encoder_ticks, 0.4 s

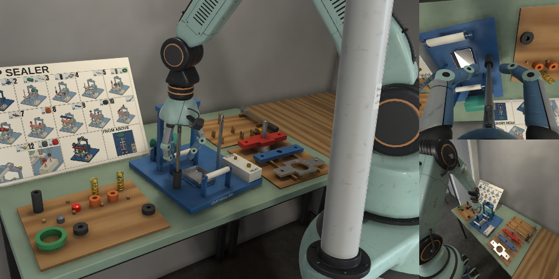R joints -22 26 114 -5 33 -28, 396 169 119, -1 0 -100, 58 81 0, 42, tips 0 -29 147, 25 15 147, -25 14 147. Torso joints 280. Base. Camera -325 650 571, 71 -57 -43, -60 -80 7
1795,2341,3348,1990,2427,1729,42,0,-29,147,25,15,147,-25,14,147,280,0,0,2048

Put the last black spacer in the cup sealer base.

1792,2281,3338,1998,2498,1723,42,0,-29,147,26,15,147,-26,15,147,280,0,0,2048
